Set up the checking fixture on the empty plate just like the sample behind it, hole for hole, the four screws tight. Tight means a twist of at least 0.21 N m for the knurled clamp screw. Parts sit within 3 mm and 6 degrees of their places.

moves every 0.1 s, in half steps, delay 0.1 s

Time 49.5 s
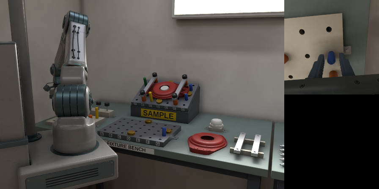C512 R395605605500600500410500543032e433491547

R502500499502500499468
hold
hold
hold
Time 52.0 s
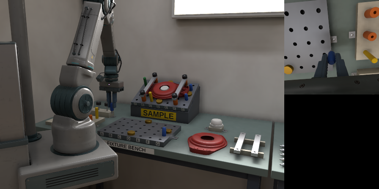C512 R472588577500600501410499543016e463469513

R608502461
R608502461
R606502462
R606504462
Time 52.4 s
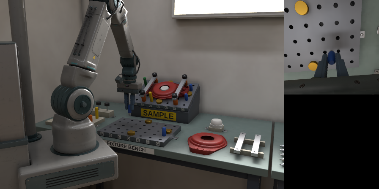C512 R494589569500600501410500543016e471470508

R608506461
R608508461
R606510462
R603514462
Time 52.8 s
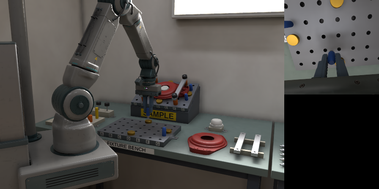C512 R514590562500600501410500543016e480472505

R602518463
R588524468
R569528476
R545530484
